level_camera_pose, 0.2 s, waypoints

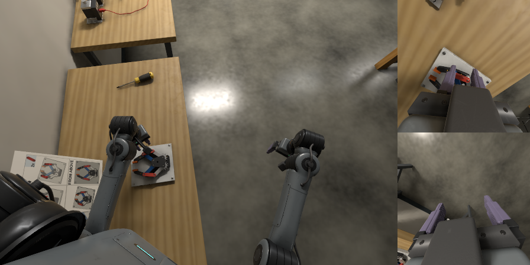R 348 765 171, 0 100 0, 85 0 -53, 94. L -244 768 226, 1 100 0, 82 -1 57, 38. Base. Camera 835, 0 94 34, 100 0 0
R587691293500600500585500447094 L439692306501600500582499557038 B500500500

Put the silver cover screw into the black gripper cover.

L428692317500600500557500582034
